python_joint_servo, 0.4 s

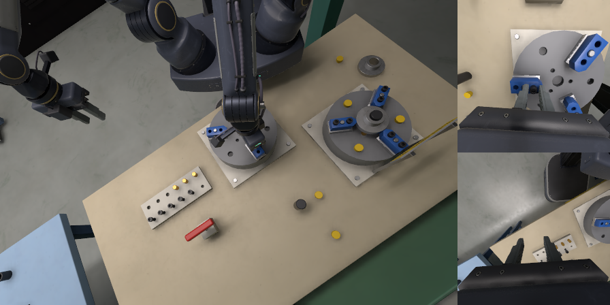R joints 27 -3 -4 111 -19 63 -23, 301 -418 292, 0 1 -100, 0 100 1, 41. L joints -58 56 -38 105 22 39 122, 401 4 132, -1 0 -100, -93 -35 1, 21. Torso joints 588. Base. Camera 638 22 763, -31 -14 -94, 13 97 -19
right.servo_j([0.471, -0.051, -0.065, 1.937, -0.333, 1.102, -0.406])
right.gripper.move(0.041)
left.servo_j([-1.005, 0.974, -0.669, 1.841, 0.392, 0.684, 2.134])
left.gripper.move(0.021)
torso.move(0.588)
base.move(0.000, 0.000, 0.000)

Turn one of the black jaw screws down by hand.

left.servo_j([-1.012, 0.978, -0.678, 1.841, 0.405, 0.688, 2.166])
left.gripper.move(0.000)
